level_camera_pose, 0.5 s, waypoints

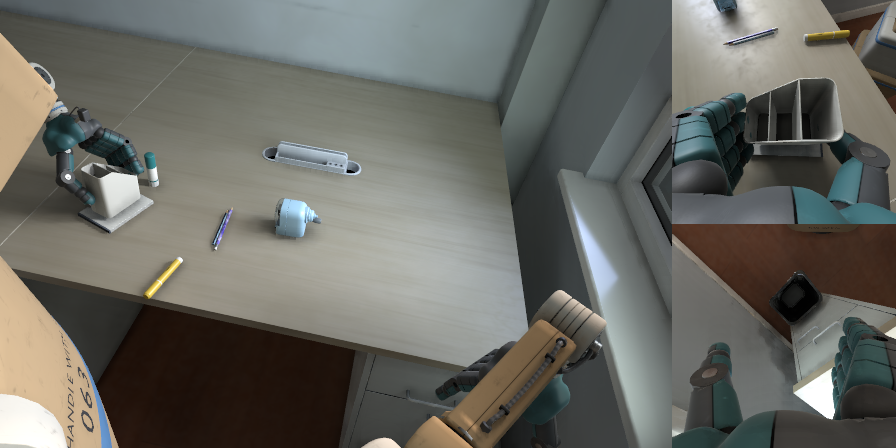R 367 777 399, 0 100 0, -57 0 82, 156, tips 0 -96 181, 43 93 184, 14 93 184, -14 93 184, -43 93 184. L -464 791 953, 59 74 -32, -46 -1 -89, 101, tips 0 64 180, 43 -63 183, 14 -63 183, -14 -63 183, -43 -63 183. Camera 1616, 8 67 74, 99 -11 0
R592694350500600500443500582156t500500500i500500500m500500500r500500500l500500500 L384698488559574468454499411101t500500500i500500500m500500500r500500500l500500500

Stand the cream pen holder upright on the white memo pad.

L384701488559574468453500412086t500480499i500510500m500511500r500511500l500510500
